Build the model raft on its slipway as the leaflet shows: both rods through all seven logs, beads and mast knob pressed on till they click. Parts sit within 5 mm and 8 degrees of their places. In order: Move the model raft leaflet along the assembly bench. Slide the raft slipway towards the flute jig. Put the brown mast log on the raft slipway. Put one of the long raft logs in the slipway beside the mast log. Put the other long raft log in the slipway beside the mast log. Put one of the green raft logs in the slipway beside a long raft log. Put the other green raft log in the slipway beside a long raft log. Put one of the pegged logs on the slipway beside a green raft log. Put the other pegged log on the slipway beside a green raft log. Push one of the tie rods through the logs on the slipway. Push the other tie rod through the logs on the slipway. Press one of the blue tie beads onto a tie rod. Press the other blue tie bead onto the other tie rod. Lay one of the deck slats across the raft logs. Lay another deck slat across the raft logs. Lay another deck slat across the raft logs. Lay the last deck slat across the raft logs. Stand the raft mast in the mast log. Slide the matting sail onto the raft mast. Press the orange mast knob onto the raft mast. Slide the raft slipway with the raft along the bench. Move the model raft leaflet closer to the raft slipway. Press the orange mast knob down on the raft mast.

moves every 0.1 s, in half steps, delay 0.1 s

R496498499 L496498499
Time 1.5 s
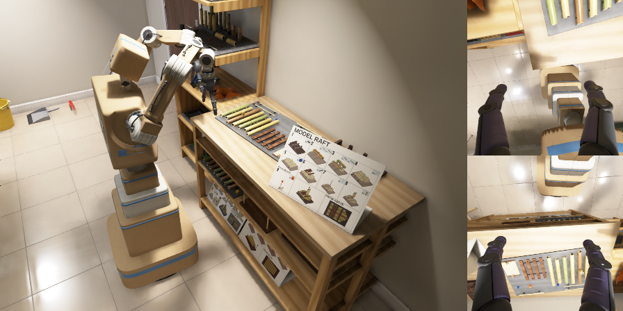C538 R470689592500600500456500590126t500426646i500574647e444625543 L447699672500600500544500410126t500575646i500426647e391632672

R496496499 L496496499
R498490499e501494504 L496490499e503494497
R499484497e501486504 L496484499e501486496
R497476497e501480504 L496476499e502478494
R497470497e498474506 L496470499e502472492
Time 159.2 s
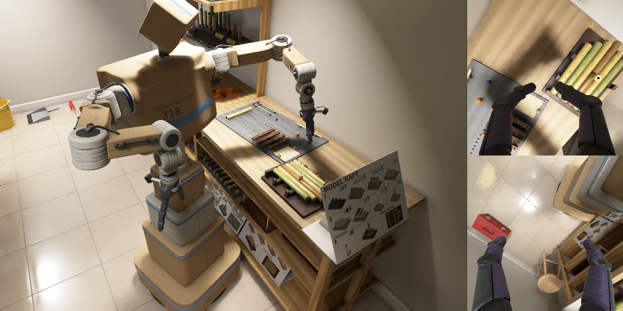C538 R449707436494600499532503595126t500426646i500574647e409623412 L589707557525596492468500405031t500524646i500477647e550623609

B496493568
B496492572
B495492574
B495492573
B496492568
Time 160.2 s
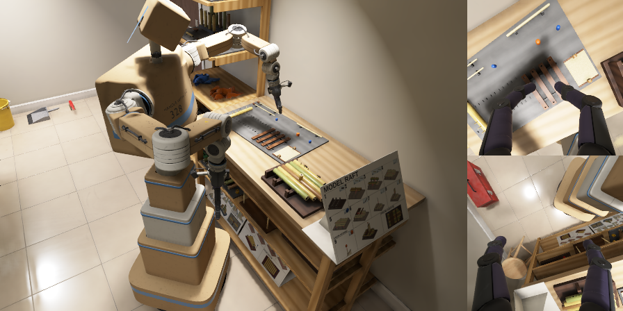C538 R485707450495600497488503599126t500426646i500574647e460623411 L559707620526596503512500401031t500524646i500477647e501624650

B500500513
B501501525
B502502539
B502502552
B503502561
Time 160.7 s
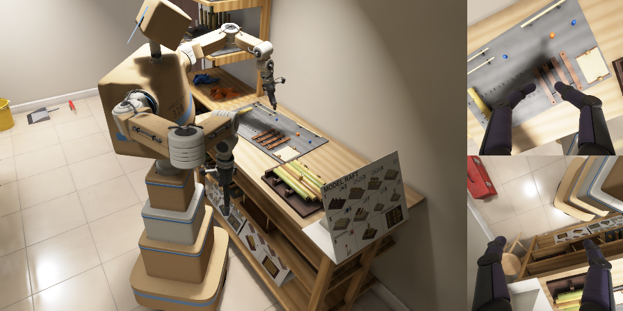C538 R494707457496600496478503597126t500426646i500574647e476623417 L550707633526596506522500403031t500524646i500477647e487623659

B503502569
B503502573
B503503575
B503503571
B503502564
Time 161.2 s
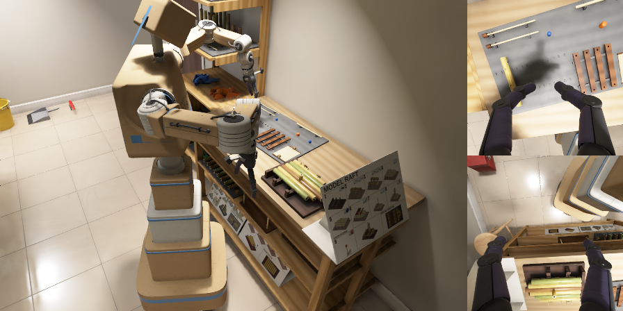C538 R512707476497600495455503589126t500426646i500574647e502623431 L525707661524596512545500411031t500524646i500477647e460623670

B502502555
B502502543
B501501529
B500500515
hold
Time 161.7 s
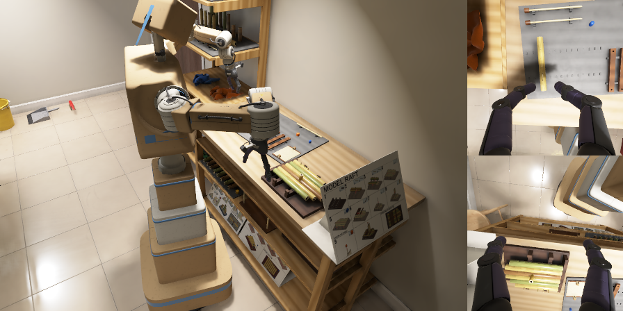C538 R523707495498600495439503579126t500426646i500574647e521623449 L500707679521596516561500421031t500524646i500477647e435623675

hold
hold
hold
L496514498t500497499i500504499 B500500500
L496536498t500490497i500515495
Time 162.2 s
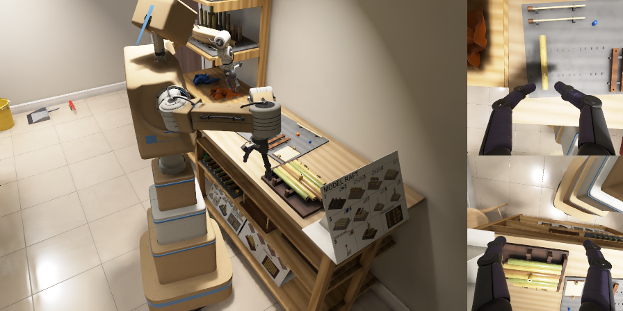C538 R523707495498600495439503579126t500426646i500574647e521623449 L500707678521596516561500421031t500524646i500477647e435623675

L496556498t500494498i500508497
L496570498t500488496i500518494
L494572500500498500500t500504502i500493503
L496566498
L496554498
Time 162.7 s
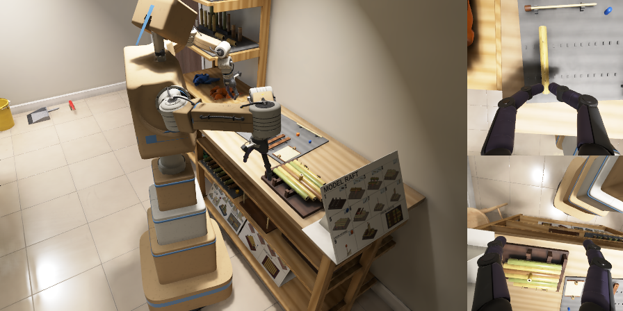C538 R523707495498600495439503579126t500426646i500574647e521623449 L499725679520597516562500421011t500516644i500488644e438633675

L496538498
L496516498
hold
hold
hold
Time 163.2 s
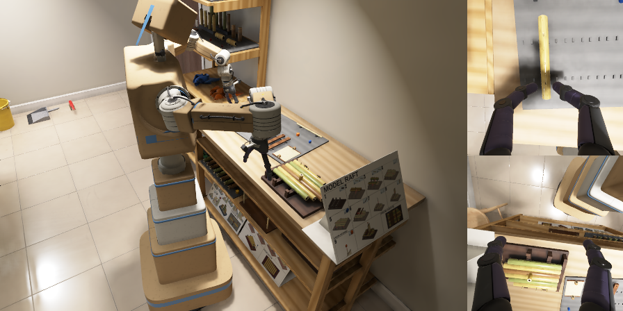C538 R523707495498600495439503579126t500426646i500574647e521623449 L499732679520597516562500421024t500521646i500480647e439635674

L499520498
L497544497
L497552497
L497550497
L497540497
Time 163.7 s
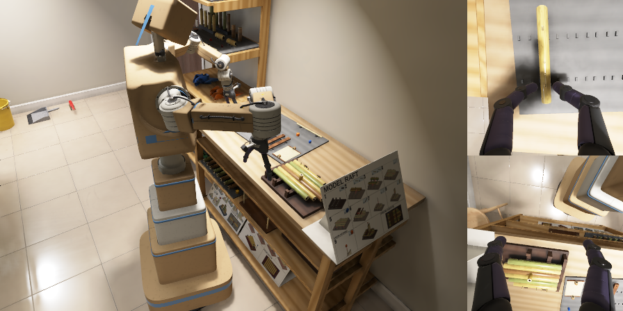C538 R523707495498600495439503579126t500426646i500574647e521623449 L499740679520597516562500421024t500521646i500480647e441640673

L497534497
L497528497
L497526497
L499514498
hold
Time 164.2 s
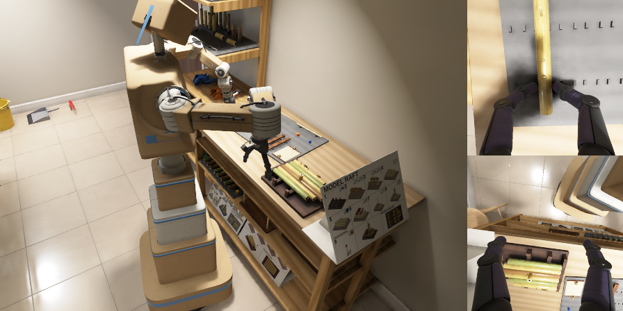C538 R523707495498600495439503579126t500426646i500574647e521623449 L499750678520597516562500421024t500521646i500480647e443645671

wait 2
Lt500495500i500505500
hold
Lt500495500i500505500
Lt500494497i500510496
Lt500482492i500527487
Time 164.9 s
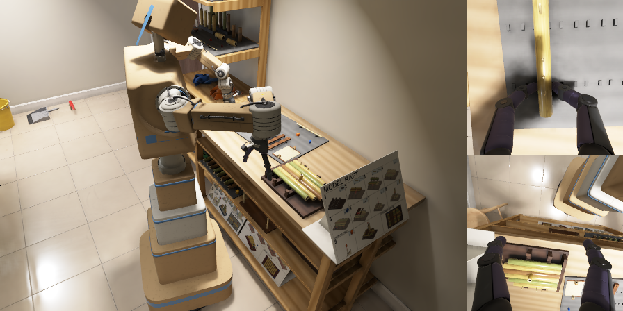C538 R523707495498600495439503579126t500426646i500574647e521623449 L499751678520597516562500421021t500518647i500481647e444646671

Lt500472485i500541475
Lt500470483i500543472
Lt500470483
hold
hold
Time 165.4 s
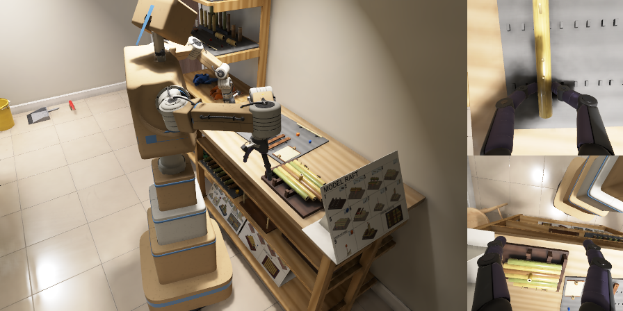C538 R523707495498600495439503579126t500426646i500574647e521623449 L499751678520597516562500421017t500516645i500483646e444646671

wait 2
L499490498
L499480498
L499464498
L499450498
L500434497
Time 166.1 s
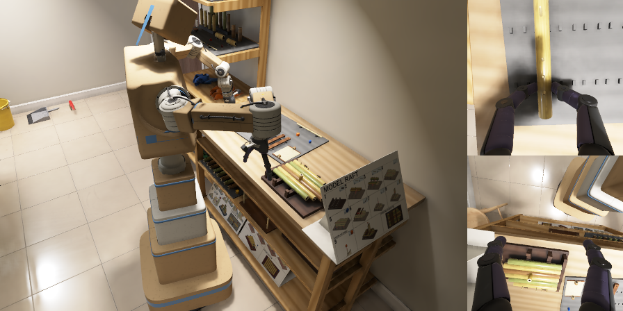C538 R523707495498600495439503579126t500426646i500574647e521623449 L499748678520597516562500421017t500516645i500483646e443644672

L497420497e489456509
L497420497e492456507
L499436498
L499458498
L499480498
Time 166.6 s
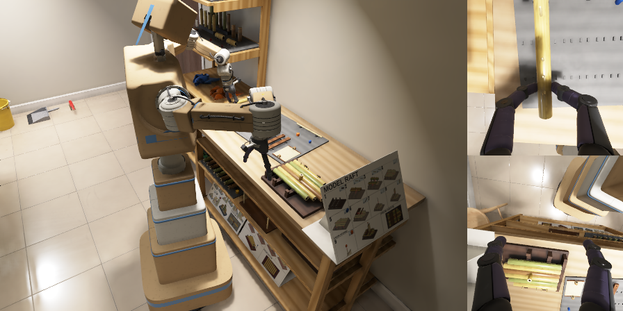C538 R523707495498600495439503579126t500426646i500574647e521623449 L499728678521596516562500421017t500516645i500483646e438633675

hold
hold
hold
L497476497
L497450497
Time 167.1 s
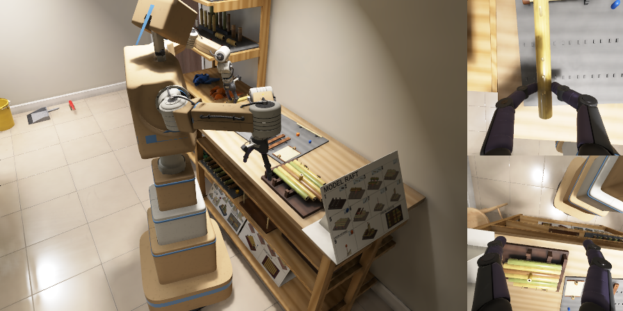C538 R523707495498600495439503579126t500426646i500574647e521623449 L499727678520597516562500421017t500516645i500483646e438633675

L499424496
L502410493501502502500
L510404475500510503500
L521410451500518506500
L530434424498528510500e550454473
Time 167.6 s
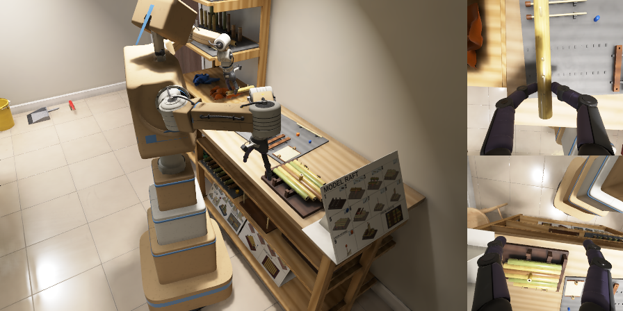C538 R523707495498600495439503579126t500426646i500574647e521623449 L500708676521597515559500419017t500516645i500483646e436624675

L538458407496536511500e568452460
L542470398499540511500e573458453
L542474398498540510500e572460446
L541476397496542511500e571464439
L541476397496542511500
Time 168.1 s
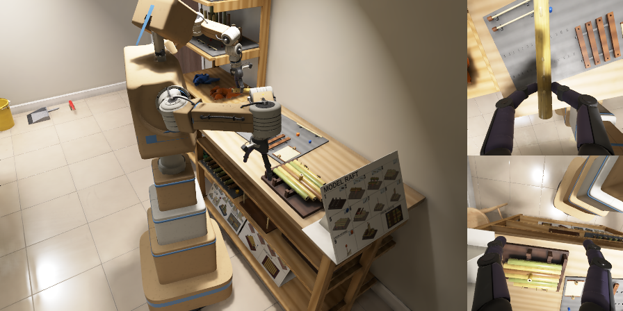C538 R523707495498600495439503579126t500426646i500574647e521623449 L510697653516598508530503405017t500516645i500483646e451613665

L540478400498540510500
L542478398498540510500
L537480408497536508500
L532482417495534507500
L525484437497526505500
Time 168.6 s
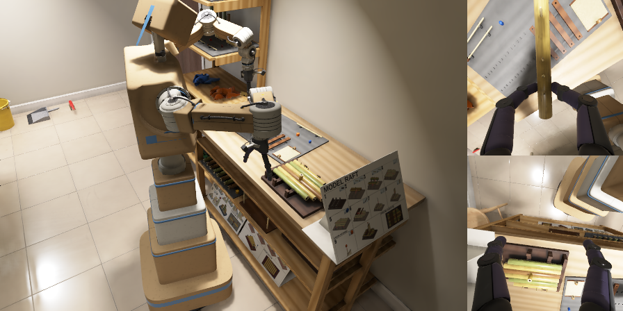C538 R523707495498600495439503579126t500426646i500574647e521623449 L521692625507600502493502400017t500516645i500483646e468607646

L515488456498518504500e525492449
L506492476e512490468
hold
L497498503499500498500
hold
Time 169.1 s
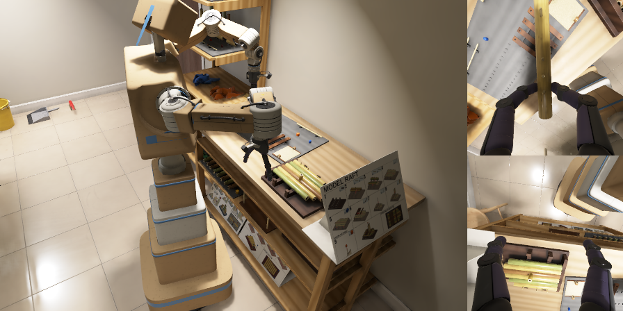C538 R523707494498600495439503579126t500426646i500574647e521623449 L525690615504600500479500402017t500516645i500482646e473605635

B500500499
B499500491
B498499477
B497498460
B497498447
